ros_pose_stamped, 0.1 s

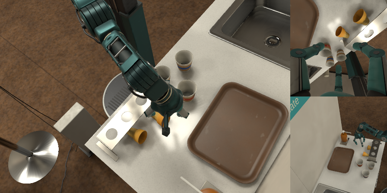R 226 577 1120, -18 -26 -95, 12 -96 24, 84, tips 0 -50 153, 43 25 153, -43 25 153. Camera 467 841 1830, -28 -42 -86, -63 76 -17
pose: {position: {x: 0.2265, y: 0.5770, z: 1.1204}, orientation: {x: 0.986, y: 0.048, z: -0.099, w: 0.126}}
gripper: {position: 0.0838}
thumb: {thumb_x: 0.0000, thumb_y: -0.0503, thumb_z: 0.1526}
index: {index_x: 0.0434, index_y: 0.0251, index_z: 0.1527}
middle: {middle_x: -0.0434, middle_y: 0.0251, middle_z: 0.1527}

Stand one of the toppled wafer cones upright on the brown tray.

pose: {position: {x: 0.2265, y: 0.5772, z: 1.1002}, orientation: {x: 0.986, y: 0.048, z: -0.099, w: 0.126}}
gripper: {position: 0.0839}
thumb: {thumb_x: 0.0000, thumb_y: -0.0499, thumb_z: 0.1527}
index: {index_x: 0.0435, index_y: 0.0257, index_z: 0.1527}
middle: {middle_x: -0.0435, middle_y: 0.0257, middle_z: 0.1527}
